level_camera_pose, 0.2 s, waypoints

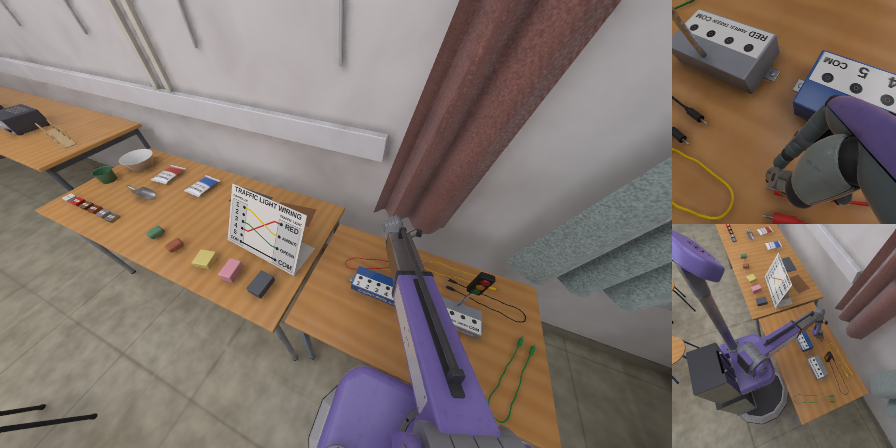R 339 846 514, 64 73 25, -18 45 -87, 0, tips 17 43 122, 17 57 121, 6 36 84, -9 32 78, -18 32 70. Base. Head 23 49. Camera 926, 0 75 66, 100 0 0
R585712379564573525482545413000t500500500i500500500m500500500r500500500l500500500 B500500500 E500500

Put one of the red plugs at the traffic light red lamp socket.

R585712379564573525482545413031t497466503i498533501m500501502r500500499l500500501
